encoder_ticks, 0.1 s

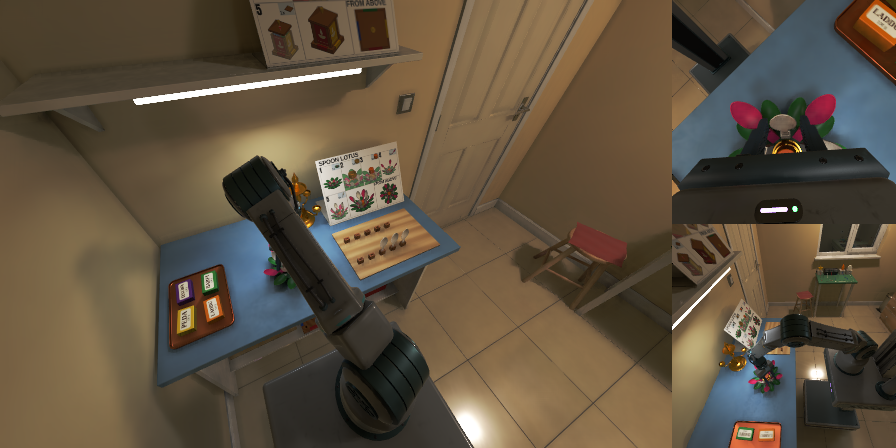R joints -21 55 -26 97 -136 -61 -172, 519 80 885, -33 27 -90, 63 78 0, 45. Torso joints 614. Base. Camera -3 117 1627, 63 -28 -72, -41 -91 0
1813,2679,1755,3156,496,1354,92,45,614,0,0,2048

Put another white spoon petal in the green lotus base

1812,2675,1754,3157,495,1352,94,45,615,0,0,2048
